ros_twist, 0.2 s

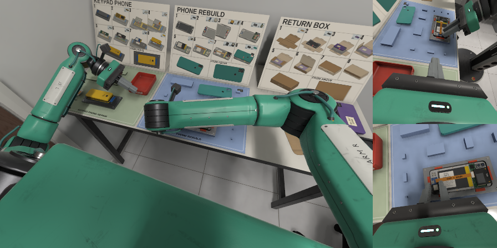R 477 200 42, 64 4 -77, 7 -100 0, 21. L 502 394 98, 6 -82 -57, -100 -8 0, 0. Base. Camera 123 28 534, 54 20 -81, 34 -94 0

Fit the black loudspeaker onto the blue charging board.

right_twist: {linear: {x: -0.001, y: 0.002, z: 0.002}, angular: {x: 0.00, y: 0.00, z: 0.00}}
right_gripper: {position: 0.021}
left_twist: {linear: {x: 0.000, y: -0.002, z: 0.001}, angular: {x: 0.00, y: 0.00, z: 0.00}}
left_gripper: {position: 0.000}
cmd_vel: {linear: {x: 0.000, y: 0.000}, angular: {z: 0.00}}
